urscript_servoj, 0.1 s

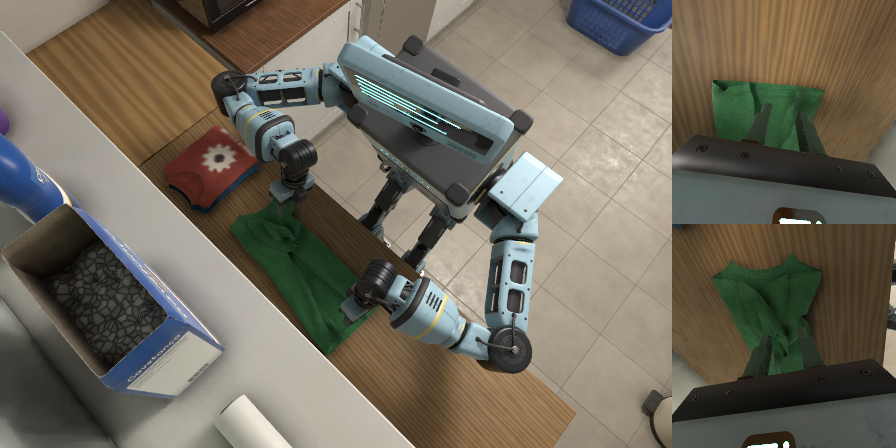R joints 104 49 -71 138 78 -101 1, 390 -188 1000, 27 0 -96, -96 11 -27, 35. L joints 105 38 -76 118 72 -97 -21, 479 144 984, 28 0 -96, 95 -12 28, 35. Torso joints 430. Base. Camera 691 258 2134, -29 -26 -92, -69 72 2
servoj([1.8175, 0.8613, -1.2446, 2.4101, 1.3561, -1.7713, 0.0154]) # right
rq_move(173) # right
servoj([1.8284, 0.6680, -1.3184, 2.0651, 1.2532, -1.6984, -0.3593]) # left
rq_move(174) # left
set_torso([0.430])
set_base([0.000, 0.000, 0.0000])

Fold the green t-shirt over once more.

servoj([1.8206, 0.9381, -1.1999, 2.3488, 1.5203, -1.7795, -0.0810]) # right
rq_move(166) # right
servoj([1.8398, 0.6734, -1.2886, 2.0693, 1.4088, -1.7632, -0.3458]) # left
rq_move(167) # left
set_base([0.000, 0.000, 0.0001])
